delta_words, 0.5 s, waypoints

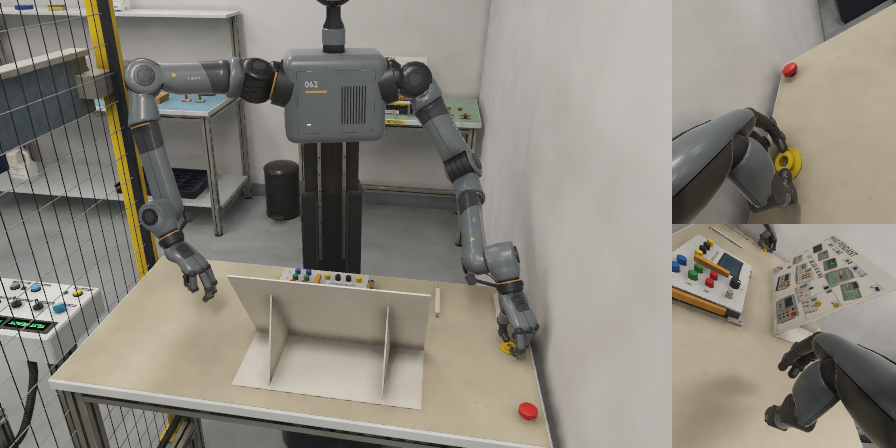R -356 780 1154, 0 100 0, 80 0 -60, 51, tips 16 13 124, 27 81 125, 6 81 125, -13 40 66. L 425 860 1021, -1 100 0, -34 -1 94, 10, tips 17 -27 108, 25 -64 110, 6 -44 67, -13 -40 59. Camera 863, 0 45 89, 100 0 0

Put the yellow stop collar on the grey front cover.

R right 0t500501500i500499500m500500500r500500500 L up 9 close 10t501493498i499509496m500500497r500499499
